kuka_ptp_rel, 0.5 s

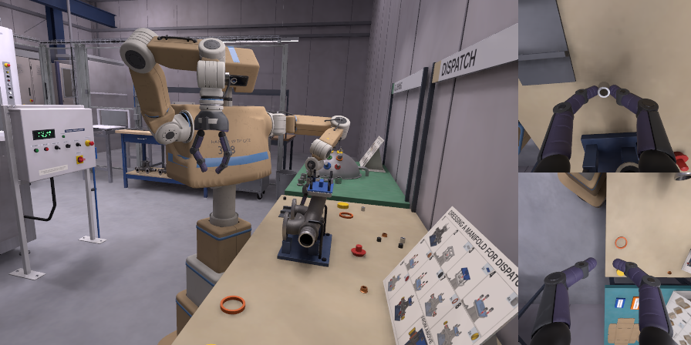R joints 152 29 -138 99 -73 48 113, 375 -318 353, 0 0 -100, 86 51 0, 24, tips 0 -20 145, 0 20 146. L joints 94 54 -123 136 -66 -21 17, 231 321 37, 0 0 -100, 87 50 0, 13, tips 0 14 147, 0 -16 147. Torso joints 567. Base. Camera 1052 -774 523, -71 66 -22, 67 74 4

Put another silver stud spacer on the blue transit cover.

R: PTP_REL {A1 -0.07, A2 0.06, A3 0.03, A4 0.07, A5 0.04, A6 -0.09, A7 0.07}
R: GRIP(23.9)
L: PTP_REL {A1 18.15, A2 -3.28, A3 5.54, A4 1.27, A5 -6.34, A6 21.62, A7 20.14}
L: GRIP(0.0)
